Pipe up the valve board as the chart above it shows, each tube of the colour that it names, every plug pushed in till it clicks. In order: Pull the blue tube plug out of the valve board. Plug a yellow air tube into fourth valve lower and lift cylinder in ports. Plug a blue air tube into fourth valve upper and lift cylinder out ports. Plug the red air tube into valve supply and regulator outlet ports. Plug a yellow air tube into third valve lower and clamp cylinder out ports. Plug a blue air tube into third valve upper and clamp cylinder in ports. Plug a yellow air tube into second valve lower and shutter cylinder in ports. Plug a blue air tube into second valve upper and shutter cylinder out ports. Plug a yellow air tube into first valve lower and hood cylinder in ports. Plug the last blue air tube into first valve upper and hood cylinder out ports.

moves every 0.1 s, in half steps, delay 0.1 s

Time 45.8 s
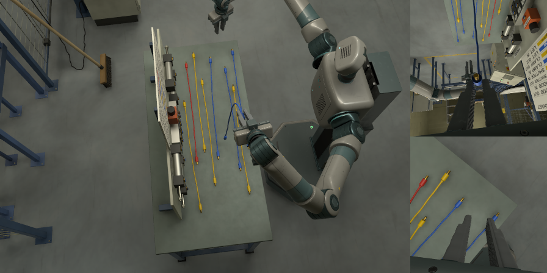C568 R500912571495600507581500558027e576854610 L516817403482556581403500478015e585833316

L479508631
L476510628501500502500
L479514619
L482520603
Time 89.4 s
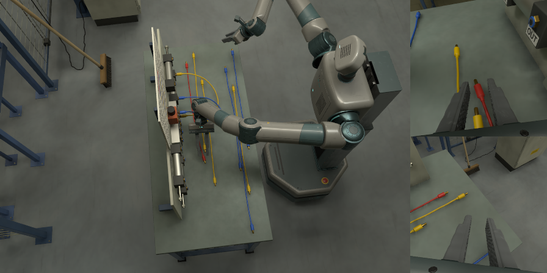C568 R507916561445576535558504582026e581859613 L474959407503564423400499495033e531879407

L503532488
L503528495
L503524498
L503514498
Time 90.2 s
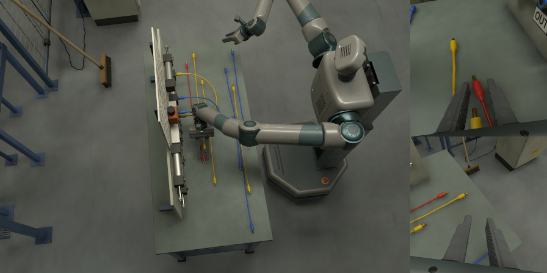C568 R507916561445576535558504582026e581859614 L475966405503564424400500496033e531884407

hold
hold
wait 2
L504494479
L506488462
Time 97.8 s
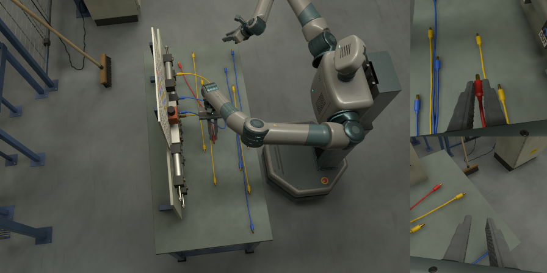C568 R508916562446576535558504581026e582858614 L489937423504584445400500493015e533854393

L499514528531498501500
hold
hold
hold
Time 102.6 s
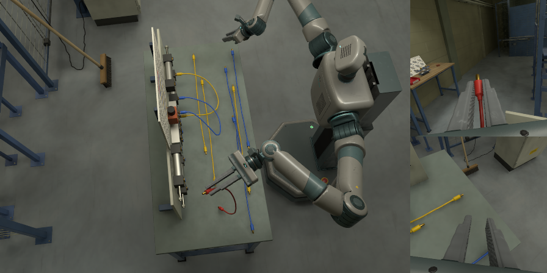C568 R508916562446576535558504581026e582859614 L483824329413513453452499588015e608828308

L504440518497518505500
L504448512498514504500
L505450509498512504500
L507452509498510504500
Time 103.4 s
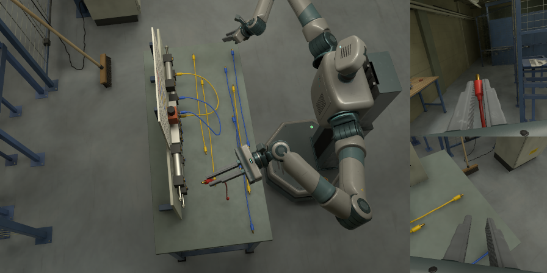C568 R508916562446576535558504581026e582859614 L484810332407508464464500593015e611829307

L503496500500502500500
L503498500
hold
hold
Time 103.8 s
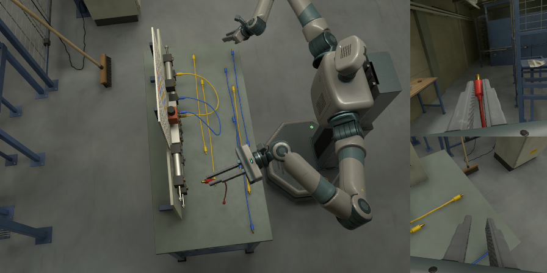C568 R508916562446576535558504581026e582859614 L484809332407508465465500594015e611829307

hold
hold
hold
L503498500
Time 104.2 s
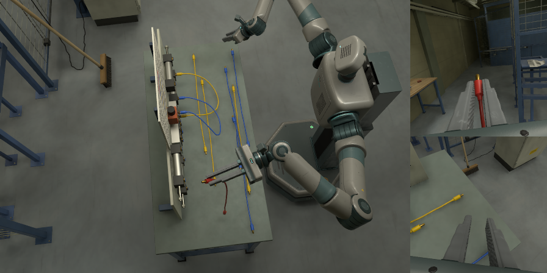C568 R508916562446576535558504581026e582859614 L484809332407508465465500594015e611829307

hold
hold
hold
hold
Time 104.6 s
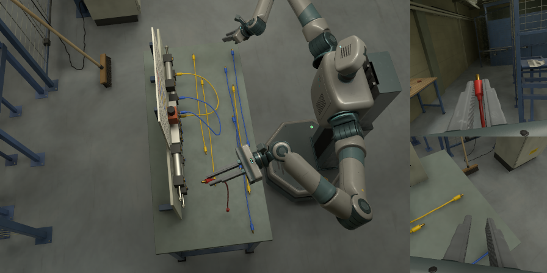C568 R508916562446576535558504581026e582859614 L484809332407508465465500594015e611829307

hold
hold
hold
hold
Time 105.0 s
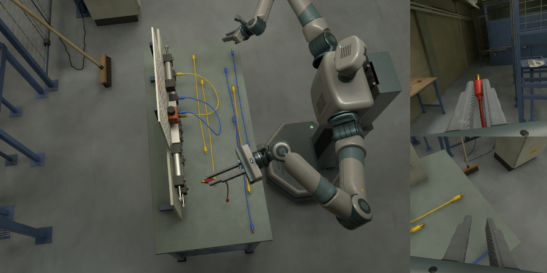C568 R508916562446576535558504581026e582859614 L484809332407508465465500594015e611829307

hold
hold
hold
hold
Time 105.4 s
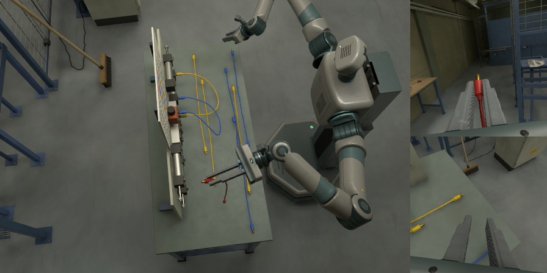C568 R508916562446576535558504581026e582859614 L484809332407508465465500594015e611829307

hold
hold
hold
hold
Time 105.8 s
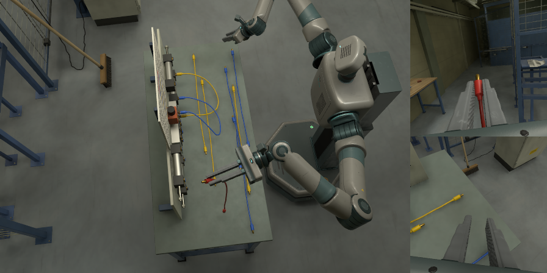C568 R508916562446576535558504581026e582859614 L484809332407508465465500594015e611829307

hold
hold
hold
hold
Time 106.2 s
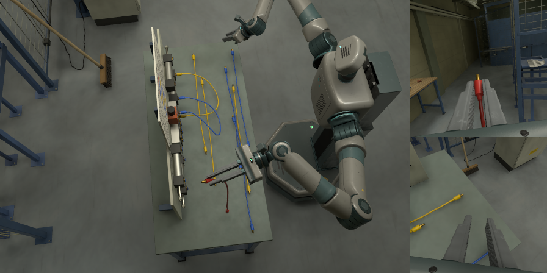C568 R508916562446576535558504581026e582859614 L484809332407508465465500594015e611829307

hold
hold
hold
hold
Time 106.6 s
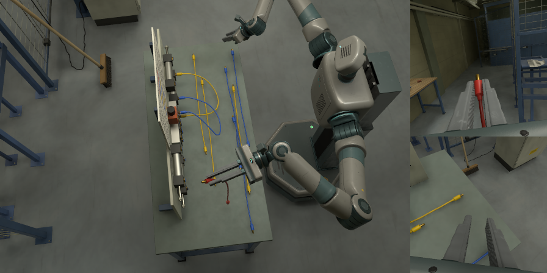C568 R508916562446576535558504581026e582859614 L484809332407508465465500594015e611829307

hold
hold
hold
hold
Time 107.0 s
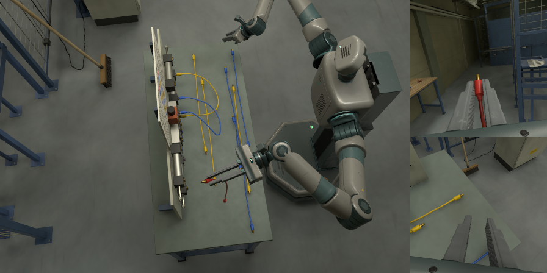C568 R508916562446576535558504581026e582859614 L484809332407508465465500594015e611829307

hold
hold
hold
hold
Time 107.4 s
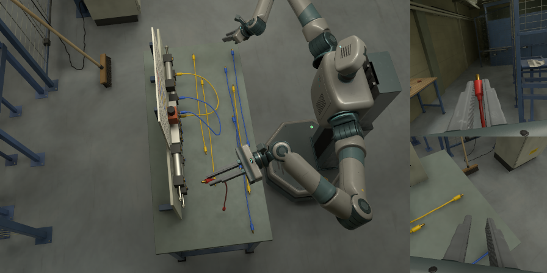C568 R508916562446576535558504581026e582859614 L484809332407508465465500594015e611829307

hold
hold
hold
hold
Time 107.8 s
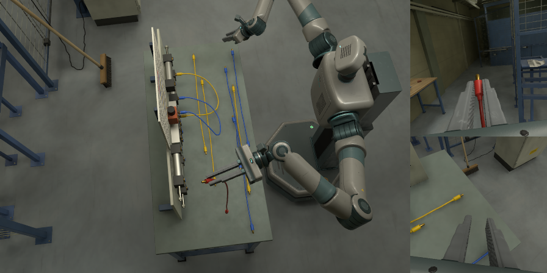C568 R508916562446576535558504581026e582859614 L484809332407508465465500594015e611829307

hold
hold
hold
hold
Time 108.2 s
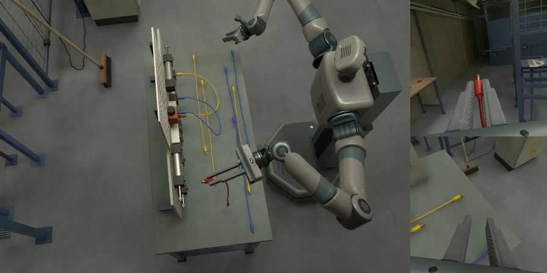C568 R508916562446576535558504581026e582859614 L484809332407508465465500594015e611829307

hold
hold
hold
hold
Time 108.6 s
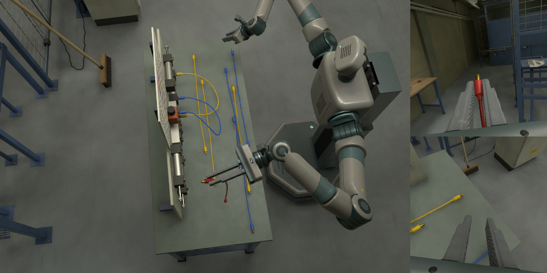C568 R508916562446576535558504581026e582859614 L484809332407508465465500594015e611829307

hold
hold
hold
hold
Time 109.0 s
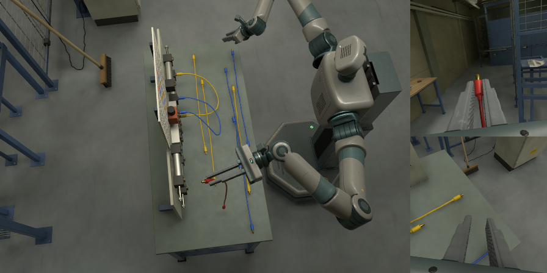C568 R508916562446576535558504581026e582859614 L484809332407508465465500594015e611829307

hold
hold
hold
hold
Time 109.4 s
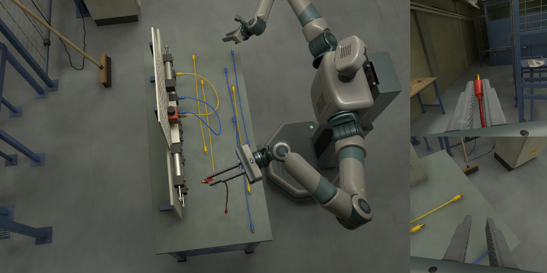C568 R508916562446576535558504581026e582859614 L484809332407508465465500594015e611829307

hold
hold
hold
hold
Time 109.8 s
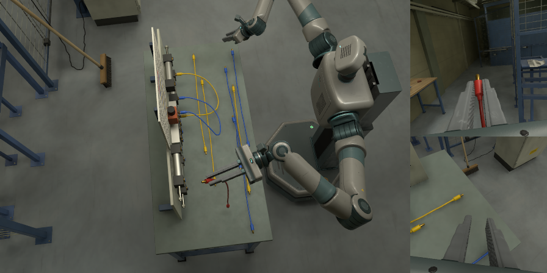C568 R508916562446576535558504581026e582859614 L484809332407508465465500594015e611829307

hold
hold
hold
hold
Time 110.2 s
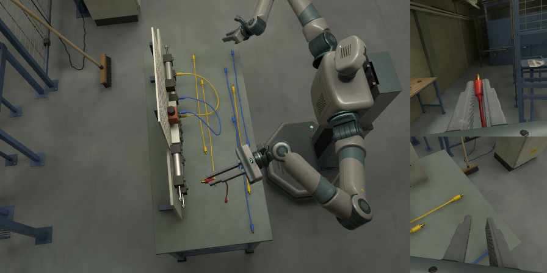C568 R508916562446576535558504581026e582859614 L484809332407508465465500594015e611829307

hold
hold
hold
hold
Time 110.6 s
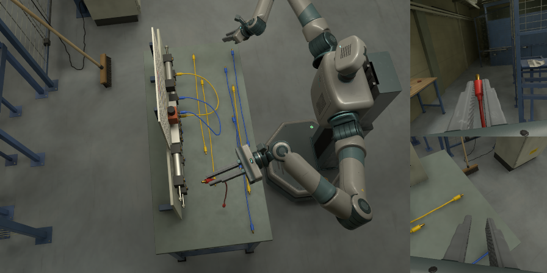C568 R508916562446576535558504581026e582859614 L484809332407508465465500594015e611829307

hold
hold
hold
hold
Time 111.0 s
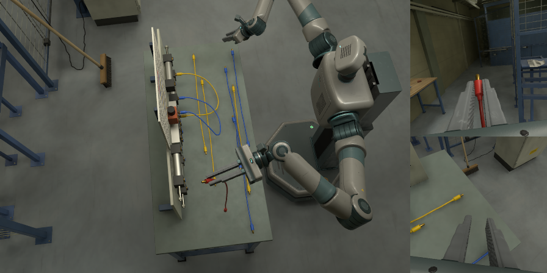C568 R508916562446576535558504581026e582859614 L484809332407508465465500594015e611829307

hold
hold
hold
hold
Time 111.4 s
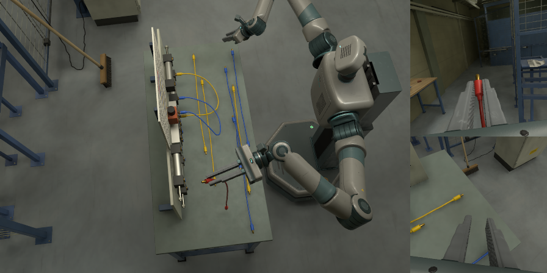C568 R508916562446576535558504581026e582859614 L484809332407508465465500594015e611829307

hold
hold
hold
hold
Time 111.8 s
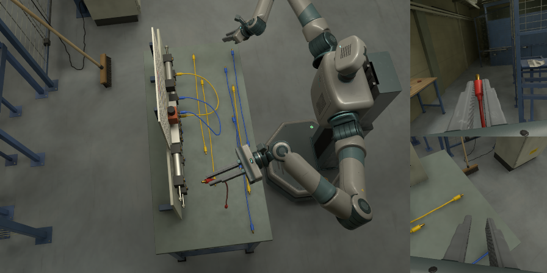C568 R508916562446576535558504581026e582859614 L484809332407508465465500594015e611829307

L507498522
L512496544500502500500
L514496563
L513496569499504498500e486470521
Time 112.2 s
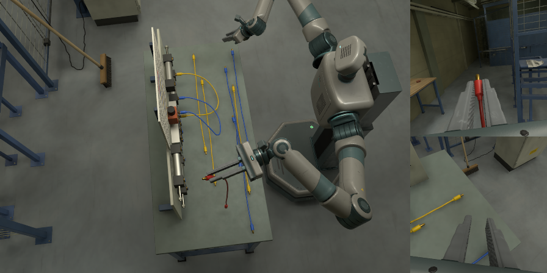C568 R508916562446576535558504581026e582859614 L485809336407508465465500594015e611828307

L513496569
L514496570500504500500
L514496576500506500500
L512498587500506500500
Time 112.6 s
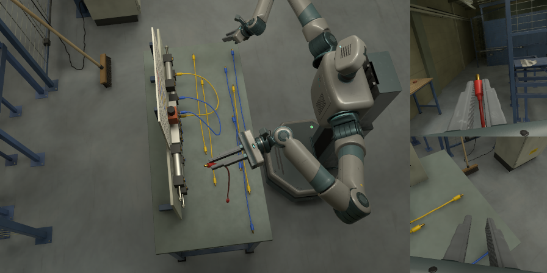C568 R508916562446576535558504581026e582859614 L487809349406508468468500595015e608823312

L512498605500506500500e468454543
L511502621500506500500e462444555
L510502632500508500500e457440565
L510502635e452442571
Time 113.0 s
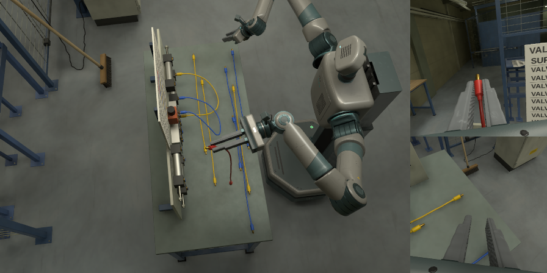C568 R508916562446576535558504581026e582858614 L488809368405508471471500596015e602814320

L508502636502508499500e449444578
L508504636502508499500e449446584
L504506634500508500500e447450588
L501508634500508500500e443454593
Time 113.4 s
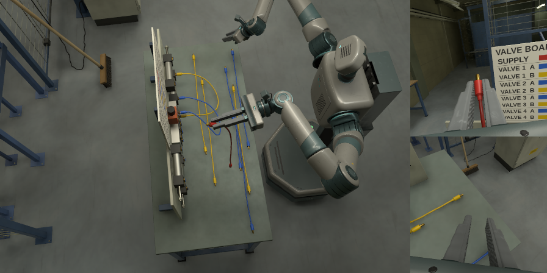C568 R508916562446576535558504581026e582858614 L489810391404509475475500597015e594805333

L496510628e445460595
L495512616500506500500
L495514601
L497514584
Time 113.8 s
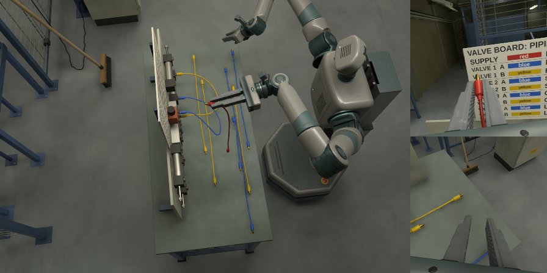C568 R508916563446576535558504581026e582858614 L487812412403509478478500598015e586799348

L497514571
L498516562
L499516554500498500500
L499516544
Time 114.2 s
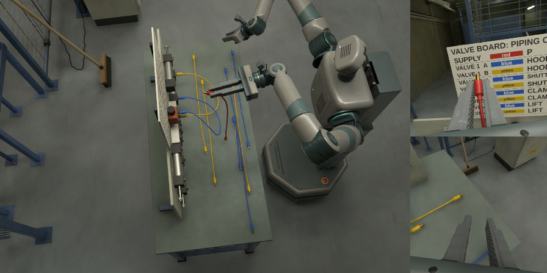C568 R508916562446576535558504581026e582858614 L486814422403509478478500598015e581797356

L501510527
L501506512500498500500
hold
hold
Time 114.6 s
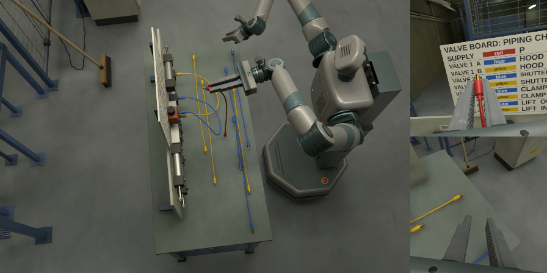C568 R508916563446576535558504581026e582858614 L486816427403509477477500597015e578796362

hold
hold
hold
L506506485502494499500
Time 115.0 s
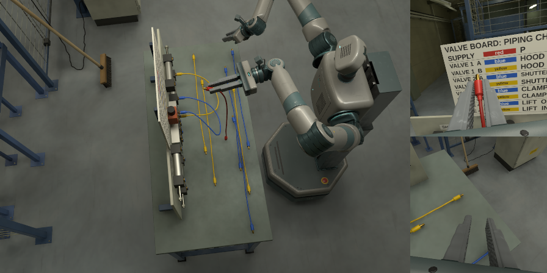C568 R508916562446576535558504581026e582858614 L486817427403509477477500597015e578796363

L508514471502488499500
L511520453502482496500
L513522439502480496500e503500495
L514524428502478496500e506502488
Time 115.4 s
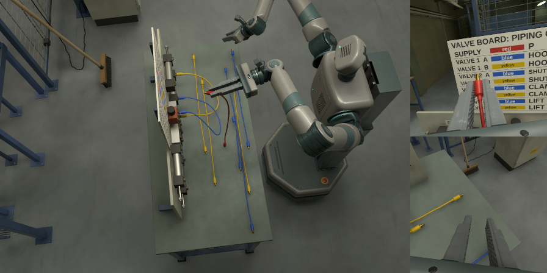C568 R508916562446576535558504581026e582858614 L487819422405510470470500595015e578796363

L515524419502476496500e506504482
L517528408503474495500e504508476
L518530397503472495500
L521538384505468493500
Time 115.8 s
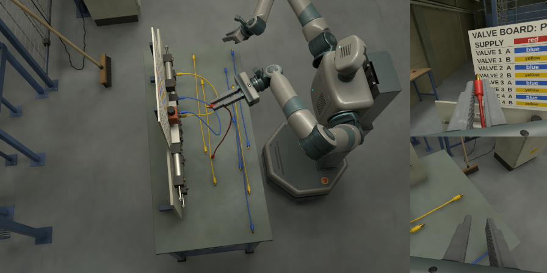C568 R508916562446576535558504581026e582859614 L489824409410513458458500591015e579797360

L523544375507466492500
L527550369508464491500
L528552368508464491500
L528554371508464491500
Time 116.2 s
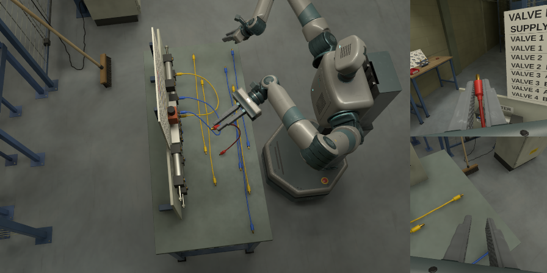C568 R508916562446576535558504581026e582859614 L492831389420519443441498581015e580800352

L529556372507466489500e508524455
L528560374508466491500e520510467
L529564375508466491500e520510467
L530570380511468491500e513520462
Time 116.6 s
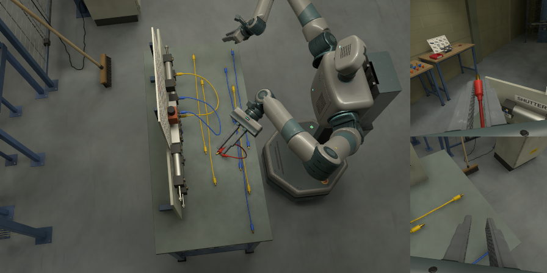C568 R508916562446576535558504581026e582859614 L497842365436526428425499566015e584804343

L531576384511468491500
L527586389511470491500
L528592394512472493500
L528594399512474493500
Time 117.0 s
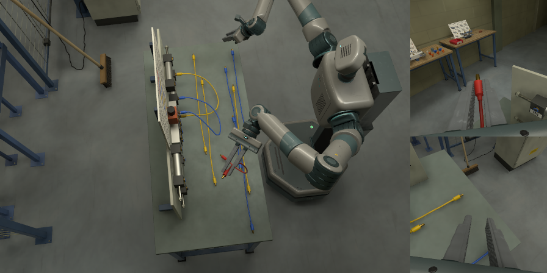C568 R508916562446576535558504581026e582859614 L501854349449533421416499554015e584808337

L527596402512474493500
L527596405512476493500
L527598405512476493500
L527600408511476494500
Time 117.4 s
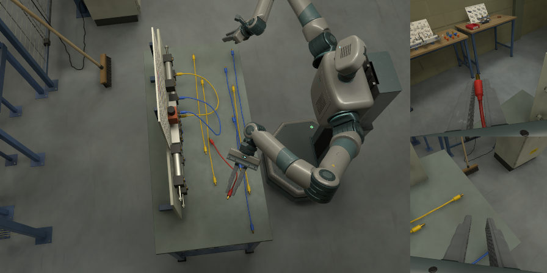C568 R508916562446576535558504581026e582859614 L505870332462540417409499541015e584817328

L525602409512478496500
L523606416512480496500
L522608421512482496500
L523608429512484496500
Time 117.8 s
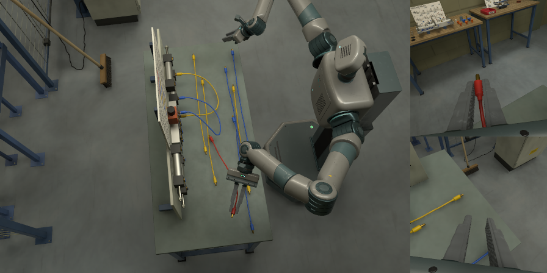C568 R508916562446576535558504581026e582859614 L509890316476548416404500527015e585831318

R502498493 L521608433512484499500
R502500458501504502500 L520610438512484499500
R501504418503506500503 L519610440512486499500e502572468
R499508386504508502500 L517610441512486499500e504576466
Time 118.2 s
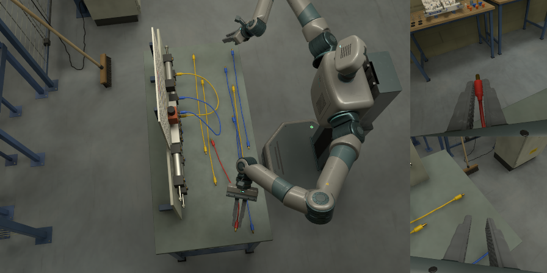C568 R508916559446576536559504581026e581858613 L512906307483553417402500519015e585839314

R498508372504510502500 L519614440512488499500e509592463
R498508369504510502500 L518610442512488499500
R501508369504510502500 L520606448512488499500e510576474
R503508371502508503500e379462346 L517588461e505560483
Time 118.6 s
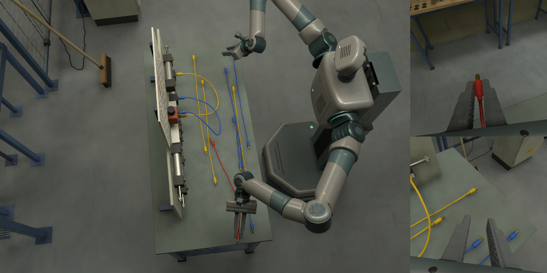C568 R507918535447574541564503577029e552845589 L514928295491559420401500511015e587855307

R502510374502508503503e395460338 L515572470507494499500
R501510372502508503500e412446327 L511558479506496501500
R501510372504510502500e427446320 L510554480506494501500e497536492
R501508372504510502500e439460326 L509552483506494501500
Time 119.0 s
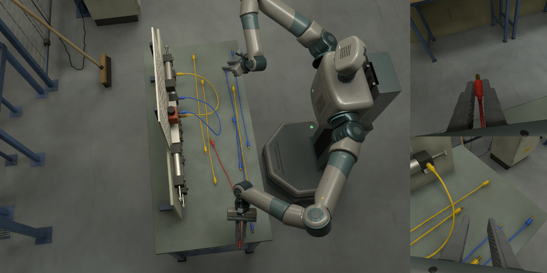C568 R507919514448572546568502573032e536837560 L516939291494562422400500507015e587862305

R501508372503510500500e453472331 L509550483504494499500
R499510373501508502500e464486338 L509544485504496499500
R501508375501508502503e477486338 L507534489e500528497
R501510375502508503500e483496343 L505520493
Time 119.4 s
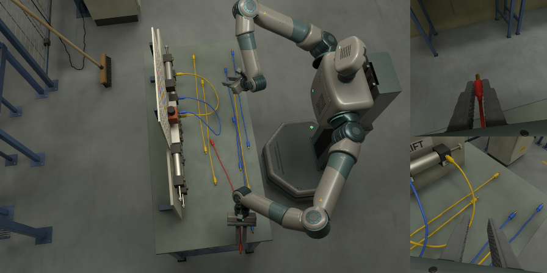C568 R507921492451571550572501569032e529832532 L517947288497564423400500504015e587867304

R501508375502508503500e493502345
R501508372502508503500e507494341
R499508373502508503500e514498346
R499508373502508503500e516512355
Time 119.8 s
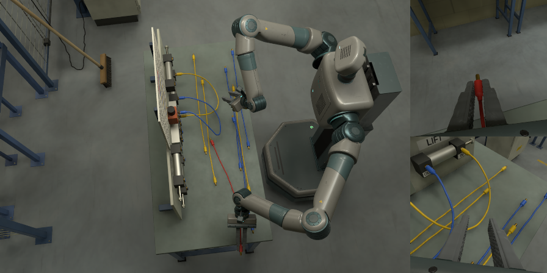C568 R506923473452569554575500566035e529832512 L517949287497564423400500504015e588869304

R499508373502508503500e515530364
R501510375501508502503e517540370
R501510375501508502500
R502514379502508503500
